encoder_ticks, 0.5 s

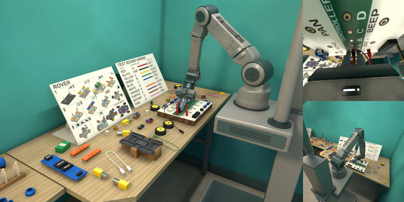R joints 13 47 -9 125 66 52 -172, 425 11 56, 0 68 -73, -100 1 1, 18. Torso joints 536. Base. Camera -73 1168 609, 47 -80 -38, -85 -52 2
2196,2582,1944,3470,2802,2642,95,18,536,0,0,2048

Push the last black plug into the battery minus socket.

2203,2494,1903,3494,2751,2658,161,21,536,0,0,2048
